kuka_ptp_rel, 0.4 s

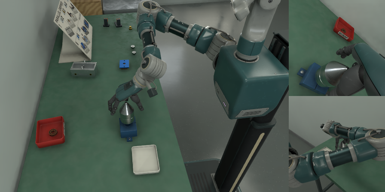R joints 105 38 -101 129 61 -84 93, 465 -35 134, 0 -3 -100, 100 0 0, 96, tips 16 -12 123, 24 106 124, 6 106 125, -10 40 66, -21 40 59. Torso joints 653. Base. Camera 474 609 821, -9 -72 -69, -99 13 -1

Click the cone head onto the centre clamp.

PTP_REL {A1 4.13, A2 1.07, A3 3.74, A4 -0.82, A5 6.58, A6 -0.83, A7 -2.82}
SET_torso({t1 1.8})
